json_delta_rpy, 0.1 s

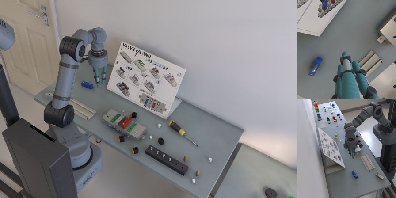R 503 239 985, -1 -2 -100, -11 -99 2, 24. Base. Camera -434 -607 2087, 63 35 -69, 55 -83 7

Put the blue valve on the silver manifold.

{"arm": {"position": {"x": 7.8, "y": 23.0, "z": -1.8}, "rotation": {"roll": 0.2, "pitch": -0.3, "yaw": -7.0}}}
